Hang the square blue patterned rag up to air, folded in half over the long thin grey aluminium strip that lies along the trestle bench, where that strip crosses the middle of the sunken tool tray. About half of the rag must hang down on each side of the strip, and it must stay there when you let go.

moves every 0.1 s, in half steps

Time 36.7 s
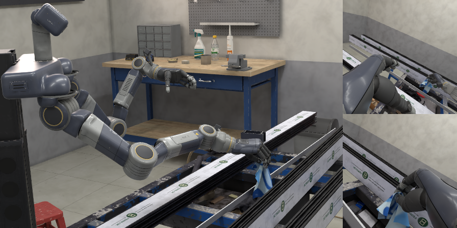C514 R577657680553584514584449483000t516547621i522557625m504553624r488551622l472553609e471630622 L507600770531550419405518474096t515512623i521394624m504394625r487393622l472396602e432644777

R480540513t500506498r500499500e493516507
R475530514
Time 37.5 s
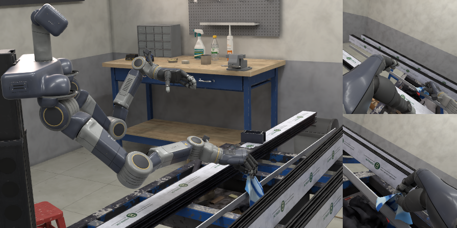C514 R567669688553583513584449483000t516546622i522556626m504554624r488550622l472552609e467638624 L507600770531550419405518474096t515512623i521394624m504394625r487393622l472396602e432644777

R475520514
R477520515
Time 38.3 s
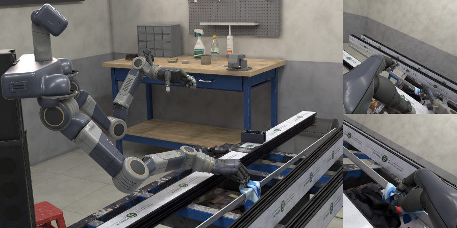C514 R561679692553584513584449483000t516546622i522556626m504554624r488550622l472552609e463643627 L507600770531550419405518474096t515512623i521394624m504394625r487393622l472396602e432644777

hold
hold
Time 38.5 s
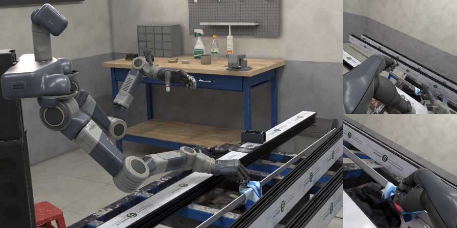C514 R561679692553583513584449483000t516546622i522556626m504554624r488550622l472552609e463642626 L507600770531550419405518474096t515512623i521394624m504394625r487393622l472396602e432644777

hold
hold
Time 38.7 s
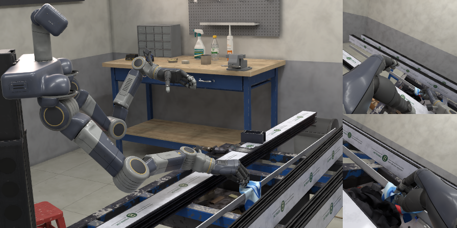C514 R560679692553583513584449483000t516546622i522556626m504554624r488550622l472552609e463642626 L507600770531550419405518474096t515512623i521394624m504394625r487393622l472396602e432644777

hold
R500496498
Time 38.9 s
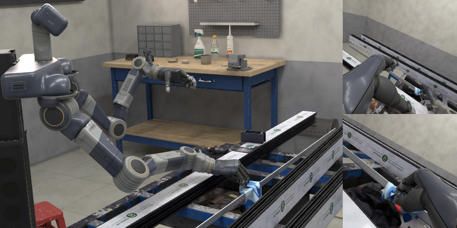C514 R561679692553583513584449483000t516546622i522556626m504554624r488550622l472552609e463642626 L507600770531550419405518474096t515512623i521394624m504394625r487393622l472396602e432644777

hold
hold
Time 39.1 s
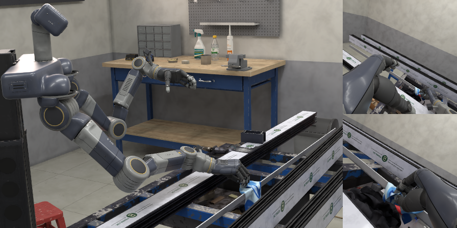C514 R561678692553584513584449483000t516546622i522556626m504554624r488550622l472552609e463642626 L507600770531550419405518474096t515512623i521394624m504394625r487393622l472396602e432644777

hold
hold
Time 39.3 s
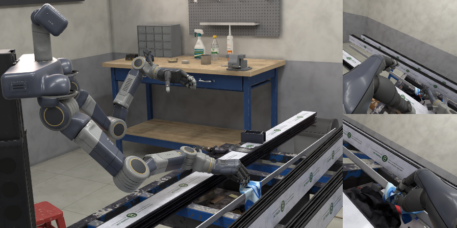C514 R561678692553584513584449483000t516546622i522556626m504554624r488550622l472552609e464642626 L507600770531550419405518474096t515512623i521394624m504394625r487393622l472396602e432644777

hold
hold
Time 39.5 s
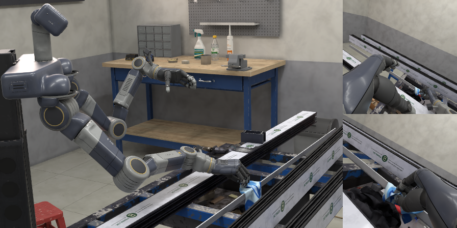C514 R561678692553583513584449483000t516546622i522556626m504554624r488550622l472552609e464642626 L507600770531550419405518474096t515512623i521394624m504394625r487393622l472396602e432644777

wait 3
R496500499
R494502499t500502499i499495498m499500500r500503500l500503500
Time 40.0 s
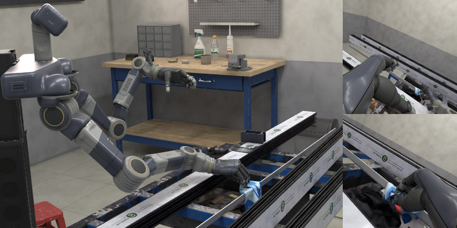C514 R561679692553583513584449483000t516546622i522556626m504554624r488550622l472552609e463642626 L507600770531550419405518474096t515512623i521394624m504394625r487393622l472396602e432644777

R492502501t499493501i499501499m500504500r500508500l500507500
R492502501t499489502i500503500m500505501l500506500
